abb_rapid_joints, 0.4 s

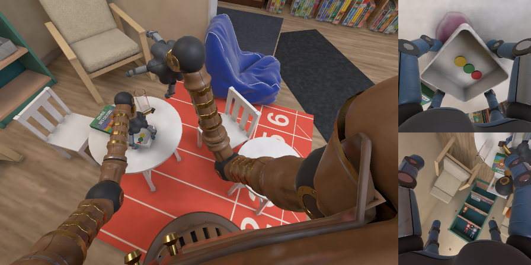R joints 2 24 -14 137 2 -109 -76, 678 -117 970, 77 13 -62, -10 99 9, 195, tips 0 -110 179, 109 0 179, 0 109 179, -109 0 179. L joints -10 32 -11 64 5 -96 77, 732 55 523, 0 0 -100, -55 -84 0, 123, tips 0 71 178, 71 0 178, 0 -71 178, -72 0 178. Torso joints 184. Camera 89 -17 1419, 50 -22 -84, -40 -92 1
T_ROB_R: MoveAbsJ [1.6,23.6,-14.5,137.0,2.5,-108.5,-76.3], vmax, fine, tool0;
T_ROB_R: g_MoveTo 195.4;
T_ROB_R: Set_thumb [0.0,-109.6,178.9];
T_ROB_R: Set_index [109.4,-0.1,179.0];
T_ROB_R: Set_middle [0.0,109.4,179.0];
T_ROB_R: Set_ring [-109.4,-0.1,179.0];
T_ROB_L: MoveAbsJ [-10.1,31.7,-11.0,64.0,5.2,-95.7,76.9], vmax, fine, tool0;
T_ROB_L: g_MoveTo 123.2;
T_ROB_L: Set_thumb [0.0,71.4,178.5];
T_ROB_L: Set_index [71.3,0.2,178.4];
T_ROB_L: Set_middle [0.1,-71.4,178.5];
T_ROB_L: Set_ring [-71.5,0.2,178.4];
Set_torso [183.8];

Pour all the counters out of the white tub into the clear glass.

T_ROB_R: Set_ring [-109.3,-0.1,179.0];
T_ROB_L: MoveAbsJ [-10.1,31.0,-9.2,69.1,6.2,-98.8,80.1], vmax, fine, tool0;
T_ROB_L: g_MoveTo 108.2;
T_ROB_L: Set_thumb [0.0,43.5,173.5];
T_ROB_L: Set_index [30.1,0.2,168.7];
T_ROB_L: Set_middle [0.0,-30.1,168.7];
T_ROB_L: Set_ring [-30.4,-0.6,168.7];
